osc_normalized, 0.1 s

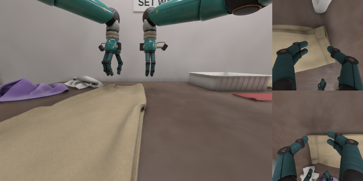R 651 -62 94, 0 1 -100, -100 0 0, 52, tips 0 -35 146, 12 34 147, -12 34 147. L 656 111 95, 0 0 -100, 91 -42 -1, 53, tips 0 35 145, 12 -35 147, -12 -35 147. Base. Head 0 15. Camera 185 0 123, 97 0 -26, 0 -100 0

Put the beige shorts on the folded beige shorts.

[0.022, 0.065, -0.032, 0.000, 0.000, 0.000, 0.17, 0.000, 0.000, 0.000, 0.000, 0.000, 0.000, 0.000, 0.000, 0.000, 0.021, 0.030, -0.035, -0.001, 0.002, 0.101, 0.16, 0.000, 0.000, 0.000, 0.000, 0.000, 0.000, 0.000, 0.000, 0.000, 0.000, 0.000, 0.000, 0.000, 0.000]
